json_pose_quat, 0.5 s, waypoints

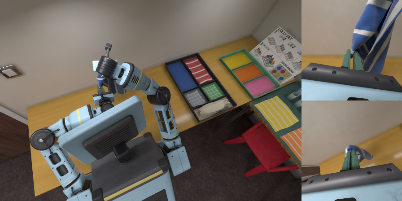R 601 -65 1289, 70 -1 -71, -18 -97 -17, 3. L 587 8 1119, 96 2 -28, -4 -98 -21, 9. Base. Camera 9 -39 1943, 41 -22 -89, -41 -91 4
{"right": {"position": [0.601, -0.065, 1.289], "rotation": [0.045, -0.918, 0.117, -0.377], "gripper": 0.003}, "left": {"position": [0.587, 0.008, 1.119], "rotation": [0.074, -0.796, 0.080, -0.595], "gripper": 0.009}, "base": [0.000, 0.000, 0.000]}

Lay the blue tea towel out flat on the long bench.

{"right": {"position": [0.604, -0.075, 1.282], "rotation": [-0.017, -0.923, -0.039, -0.381], "gripper": 0.002}, "left": {"position": [0.592, 0.023, 1.130], "rotation": [0.131, -0.802, 0.165, -0.558], "gripper": 0.006}}
